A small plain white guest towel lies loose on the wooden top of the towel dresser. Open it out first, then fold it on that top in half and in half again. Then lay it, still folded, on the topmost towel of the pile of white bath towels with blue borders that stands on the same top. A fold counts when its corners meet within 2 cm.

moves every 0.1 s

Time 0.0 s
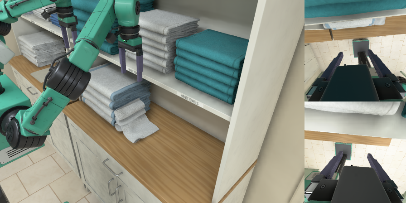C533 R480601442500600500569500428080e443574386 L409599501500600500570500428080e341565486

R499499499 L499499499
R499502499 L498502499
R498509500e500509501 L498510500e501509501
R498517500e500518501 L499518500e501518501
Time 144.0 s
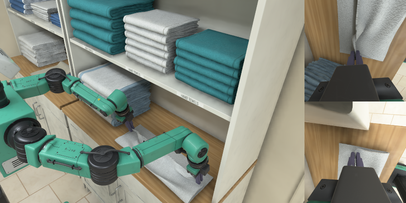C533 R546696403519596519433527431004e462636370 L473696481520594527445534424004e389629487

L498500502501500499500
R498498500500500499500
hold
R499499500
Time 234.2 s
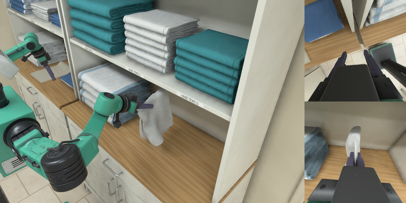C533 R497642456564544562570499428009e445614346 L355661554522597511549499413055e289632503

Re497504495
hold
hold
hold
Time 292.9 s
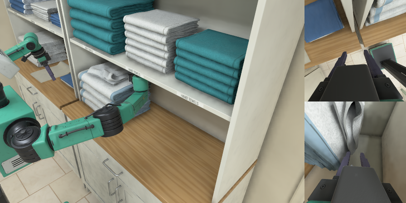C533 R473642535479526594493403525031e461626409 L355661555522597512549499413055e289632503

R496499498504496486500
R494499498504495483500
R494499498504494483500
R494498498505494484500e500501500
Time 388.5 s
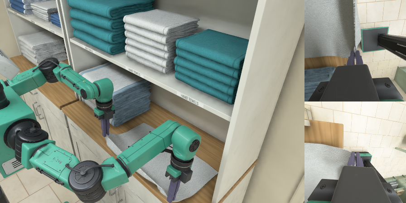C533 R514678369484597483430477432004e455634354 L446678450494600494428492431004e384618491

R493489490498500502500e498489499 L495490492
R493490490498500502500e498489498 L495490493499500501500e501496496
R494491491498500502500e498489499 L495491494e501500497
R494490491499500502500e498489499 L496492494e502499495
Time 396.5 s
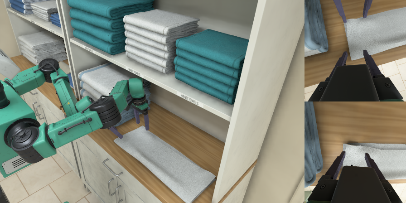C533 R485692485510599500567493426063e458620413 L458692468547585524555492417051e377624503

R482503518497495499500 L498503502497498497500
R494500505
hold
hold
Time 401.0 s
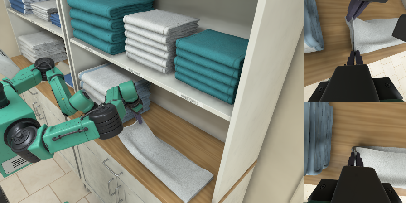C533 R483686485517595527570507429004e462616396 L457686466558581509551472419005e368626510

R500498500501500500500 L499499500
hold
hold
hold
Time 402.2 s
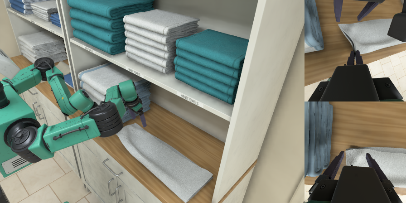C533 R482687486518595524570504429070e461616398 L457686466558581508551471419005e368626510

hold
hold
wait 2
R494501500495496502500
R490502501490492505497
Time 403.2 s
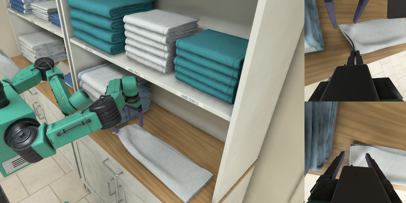C533 R477689486506600506581499441067e459618410 L457686466558581508552471419005e368626510

R494514500495496502500
R497518500
R499519499
R499518499500500500500e499506505
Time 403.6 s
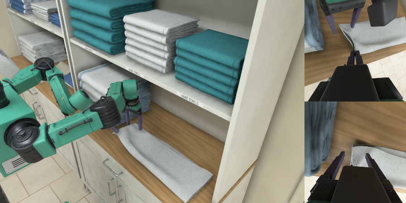C533 R476697487504600502583498444067e458621414 L457686466558581508552471419005e368626510

R499516499
R499511500
R499506500
R499503499
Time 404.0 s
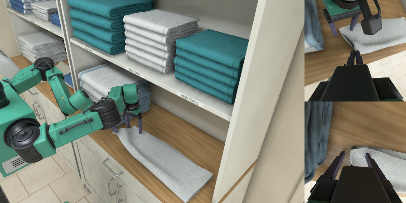C533 R476702487504600501583497444067e458623415 L457686466558581508552471419005e368626510

R499502499
hold
hold
hold
R501502498498500497484
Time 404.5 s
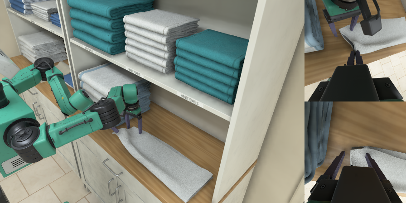C533 R476702487505600501583497444067e458623415 L457686466558581508552471419005e368626510

R504502497497500495471
R505502496497500495500
R505501496498500497471
R505502495497500497500
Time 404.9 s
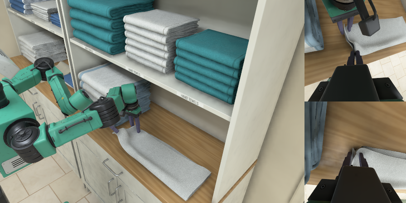C533 R478702485511599497582489444024e457622416 L457686466558581508551471419005e368626510

R505502494497500496490
R506501494498500497490
R507502494500500499493
R507500494503500504493
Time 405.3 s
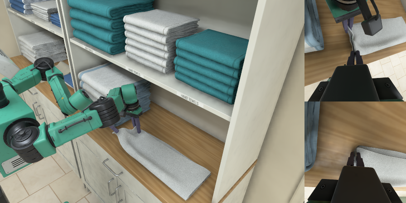C533 R481702483514599495582485445007e457622416 L457686466558581508551471419005e368626510

R506500495506500509500
R505500496506500508500
R502500497504500505500
R500501498502500503500
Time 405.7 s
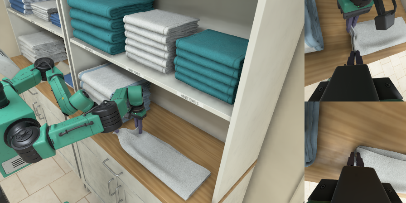C533 R482701482504600502583498444007e459623411 L457686466558581508551471419005e368626510

hold
hold
hold
R500494500502501500500 L498498499
R499486501504501499500 L498497500499501499500
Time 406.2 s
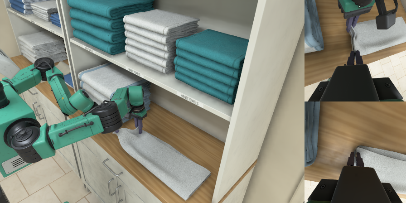C533 R482701482504600503583499444007e460623410 L457686466558581508551471419005e368626510

R499479502507501497500e502487487 L497494501497501498500
R498476503509502496500 L496492501497501497500
R497474503511503496500 L495490502496501497500
R497473503513503495500 L495489502495501497500
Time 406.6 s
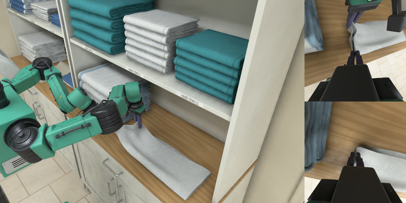C533 R482691484509598515581502442007e461618402 L456683466561579504549466420005e364626513

R497472504514503494500 L495488502495500497500
R497472504514502493500 L495487502495501497500
R497481502510501496500 L496491502
hold
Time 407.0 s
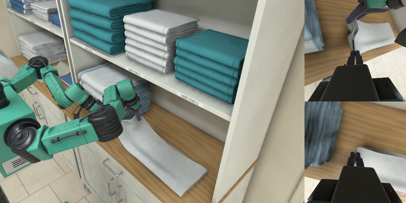C533 R481681485518593533580506440007e462615392 L454678467564577498546459422005e359626516

hold
hold
hold
hold
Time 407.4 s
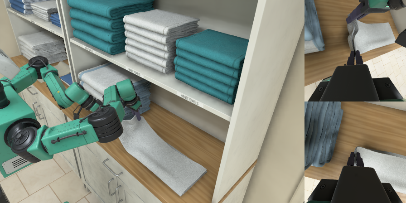C533 R481681485517593533580507440007e462615391 L454678467564577498547459422005e359626516

L498499499
R498499499 L498499498499500500500
hold
hold
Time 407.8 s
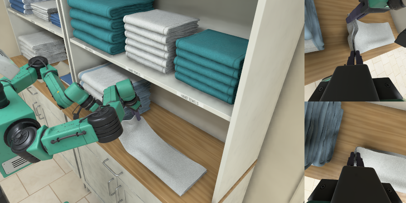C533 R481681485517593533580507440007e462615391 L454678467564577497547458422005e358626516

hold
L499499500502506498500
L499499501505513496500
L499499501505515495500
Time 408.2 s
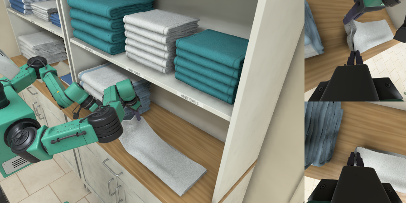C533 R481681485517593533580507440006e462615391 L454678467566575493535461415005e357627517

L498498501505516495500e487498505
L498498500505516495500
L498498500505515495500
L499499500503509497500
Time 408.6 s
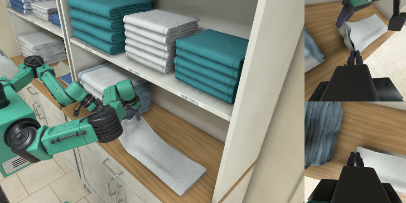C533 R481681485517593533580507440006e462615391 L454678468569571484513465407005e352627518

hold
hold
hold
R497505500496500502500 L498502500500496501500
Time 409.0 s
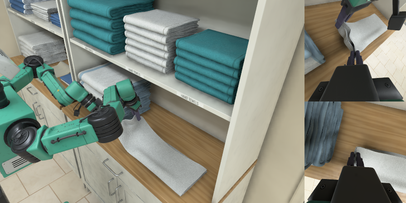C533 R481681485517593533580506440006e462615391 L454678468569571484513466407005e351626518

R495511501492500503500 L498506501500492503500
R494514503491499504500 L498508502500490504500
R494514502491499504500 L498507503500490504500
R495514501491500504500 L498507502500490504500
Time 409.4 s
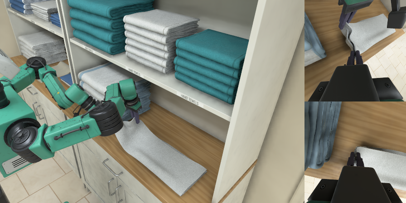C533 R479688486511597520580503440006e461616400 L454681469566575493528466410005e354628517

R494513501491500504505e494502525 L498506501501491504500
R495512501493499503500 L498504500500492503500
R496511500496499502516 L498502501499494501500
R497511500497499501500 L498501500499495500500
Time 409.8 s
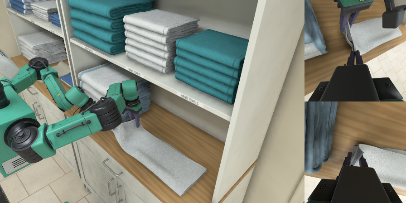C533 R477693487506599511580501441022e460618407 L453683469564577499539467414005e358628516

R497511500497499501512 L498501500500496501500
R497512500496500502500 L499501500499496501500e504498498
R497511500497500502500 L499500500499496501500
R498506500
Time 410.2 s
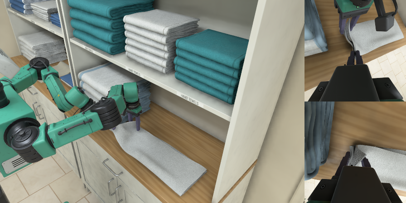C533 R476699487504600506581501441035e459621412 L453684469563578502544467417005e359628516

L499500500500499500500
R499499499
hold
hold
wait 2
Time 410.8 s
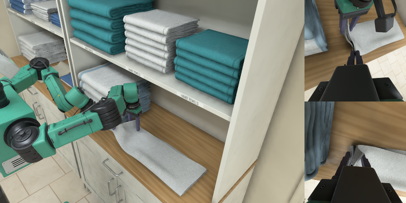C533 R476699487504600506581500441035e459621412 L453684469563578502544467417005e359628516

R500499500
hold
hold
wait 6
R499502500498500498500
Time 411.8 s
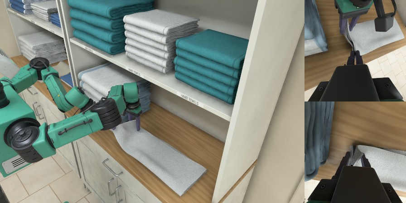C533 R476699487504600506581500441035e459621412 L453684469563578502544467417005e359628516

R499505500497500496500
R498506501497500496500
R497505501497500497492
R496503502498500497500
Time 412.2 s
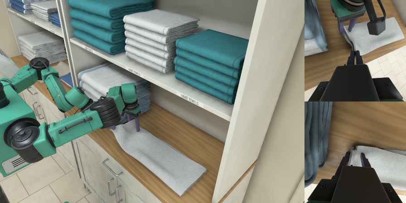C533 R476701488509600502581494441027e457622415 L453684469563578502544467417005e359628516

R494501502499499497493
R493500503499499498500
R493500503499500498492
R494500503499501498500
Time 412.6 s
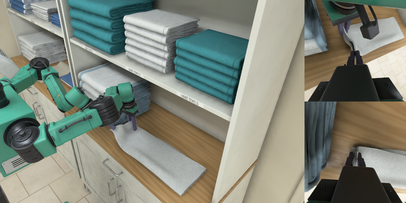C533 R474701489512599500581490442013e456621418 L453684469563578502544467417005e359628516

R495500502499500498494
R496499502499500499500
R497499502
R497500501501500501500
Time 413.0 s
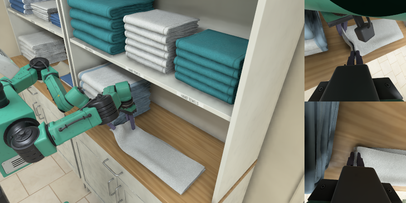C533 R472701490514599498580488442007e455621419 L453684469563578502544467417005e359628516

hold
R499500500501500501500
hold
hold
